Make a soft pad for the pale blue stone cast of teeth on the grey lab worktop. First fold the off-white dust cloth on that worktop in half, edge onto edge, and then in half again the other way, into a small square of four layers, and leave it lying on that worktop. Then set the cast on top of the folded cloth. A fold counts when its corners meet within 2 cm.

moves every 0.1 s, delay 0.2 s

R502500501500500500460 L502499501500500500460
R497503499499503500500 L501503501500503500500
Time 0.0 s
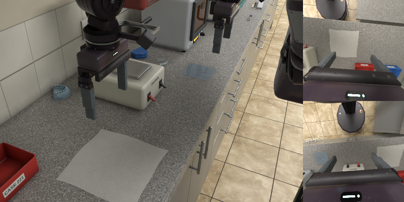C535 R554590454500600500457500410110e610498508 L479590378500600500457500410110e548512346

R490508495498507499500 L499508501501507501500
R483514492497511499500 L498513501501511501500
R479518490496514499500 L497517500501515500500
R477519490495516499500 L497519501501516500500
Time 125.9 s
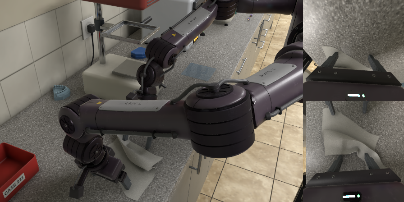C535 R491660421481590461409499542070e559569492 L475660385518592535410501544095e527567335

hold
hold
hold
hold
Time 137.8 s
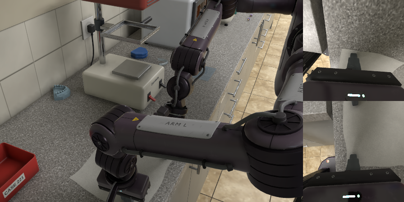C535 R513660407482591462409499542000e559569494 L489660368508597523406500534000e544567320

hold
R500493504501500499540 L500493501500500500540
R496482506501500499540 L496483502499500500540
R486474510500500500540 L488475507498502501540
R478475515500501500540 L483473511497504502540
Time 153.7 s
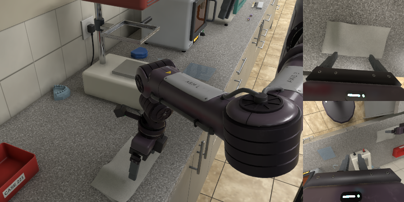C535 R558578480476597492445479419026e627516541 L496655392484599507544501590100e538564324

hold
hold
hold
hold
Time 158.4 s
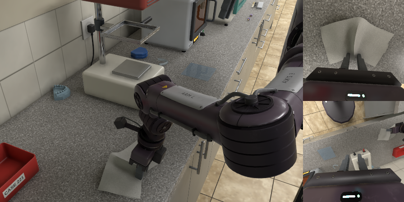C535 R558578480476597492445479419026e627516541 L496661392484598508544500590016e537565325

hold
L502504500500500499496
hold
L502504499500500500497
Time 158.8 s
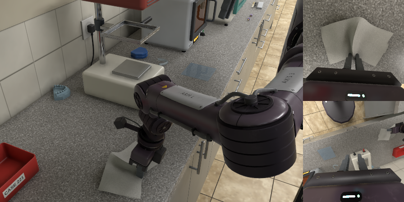C535 R558578480476597492445479419026e627516541 L496661392484598508544500590006e537565325

hold
hold
hold
L503492498
L504480498
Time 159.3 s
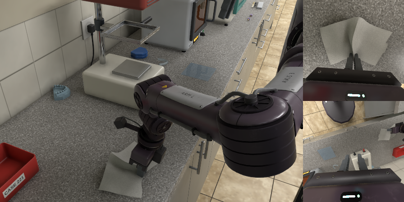C535 R558578481476597492445479420026e627516541 L496661392484598508544500590004e537565325

L504470499
L505467499
L504466501499499497500
L502467504498497494500
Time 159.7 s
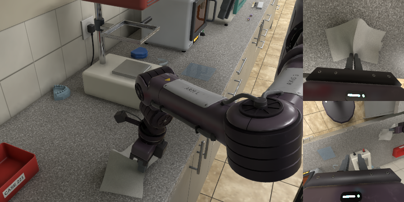C535 R558578480476597492445479419026e627516541 L497652391484598508544500590004e541564322

L500468508497495491500e480484518
L498469511496494488500e475471525
L498470513496492486500e475461531
L498471513496491486500e479458535
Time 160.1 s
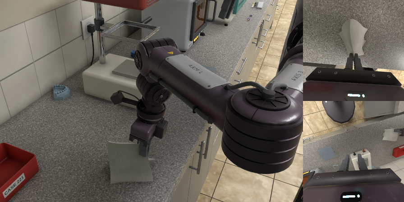C535 R558578480476597492445479419026e627516541 L497637393494600504539498592004e534557329

L497475517496492486500e480461540
L495479523496492486500e479468547
L494486530496493487500e479473553
L493493533496493489500e482478557
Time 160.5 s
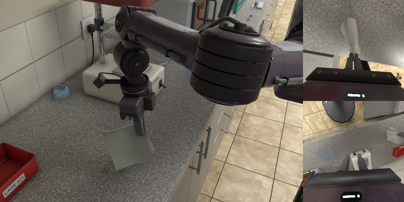C535 R558578480476597492445479419026e628516541 L495626400516599499526497596004e525540345

L492496535497494490500e486482559
L493497534498494490500e490487560
L495497529498495491500e493494554
L497497522498496494500e495501543
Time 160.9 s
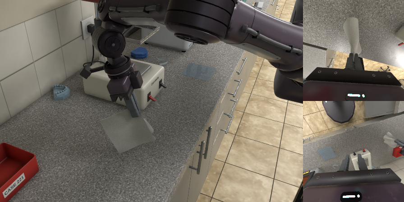C535 R558578481476597492444479420026e627516541 L491623415533594496516499599004e519532370

L499498512499498497500
hold
hold
hold
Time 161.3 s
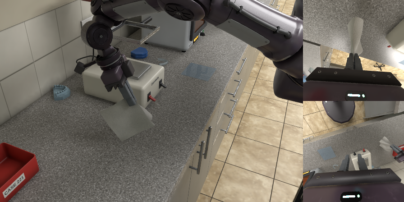C535 R558579481476597492445479420026e628516541 L489622423541591495512500599004e518532381

hold
hold
hold
L502500500500499500500
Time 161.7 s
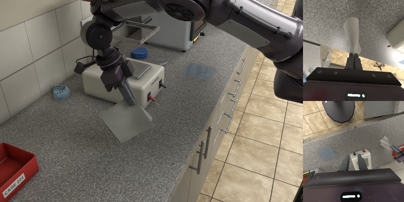C535 R558578480476597492445479419026e628516541 L489622423541591495512500599004e518532381

L502500499
hold
hold
hold
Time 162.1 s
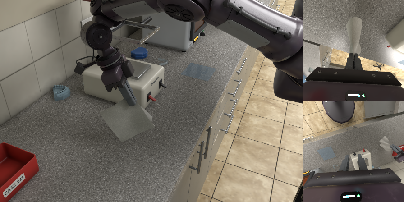C535 R558578481476597492445479420026e628516541 L489622423541591496511500599004e518532381

hold
hold
hold
hold
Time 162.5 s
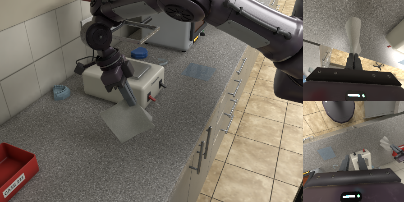C535 R558578481476597492445479419026e628516541 L489622423541591495511500599004e518532381

hold
hold
hold
hold
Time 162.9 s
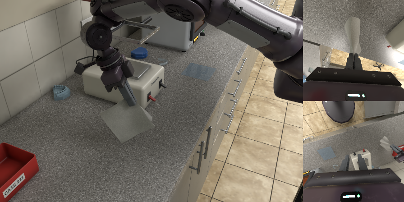C535 R558578480476597492445479419026e628516541 L489622423541591495511500599004e518532381

hold
hold
hold
hold
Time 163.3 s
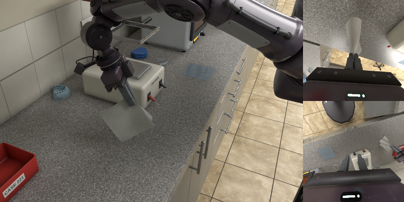C535 R558578481476597492445479419026e628516541 L489622423541591495511500599004e518532381

hold
L501498498501500505500
L501497497501500511500
L501495496502500515500
L501493495502500518500
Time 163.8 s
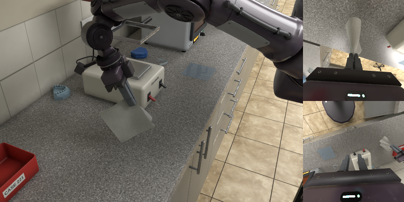C535 R558579481476597491445479420026e628517541 L489622422536593496511500599004e519531375

L500493496502500519500
L500494497502500519500
L500494497502500518500
L500493496502500518500
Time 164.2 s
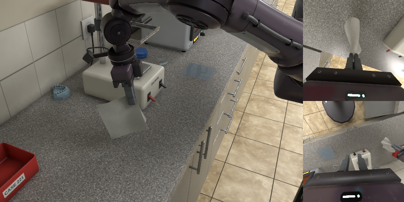C535 R558578480476597492445479419026e628517541 L489620420510600499511500599004e523529360

L500494496502500518500
L500494496502500518500e510497484
L501495497502500515500
L501496498501500510500
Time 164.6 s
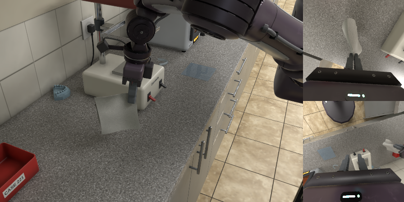C535 R558578480476597491445479420026e628517541 L488617419482598502511500599004e528528350

L501498499500499505500
hold
hold
hold
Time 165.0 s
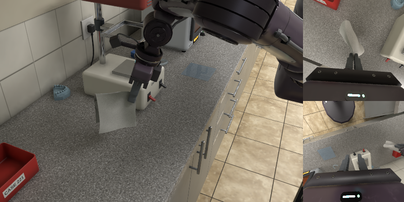C535 R558578480476597492445479419026e627516541 L488616418469595503511500599004e529528348

hold
hold
L501499499
L501499499
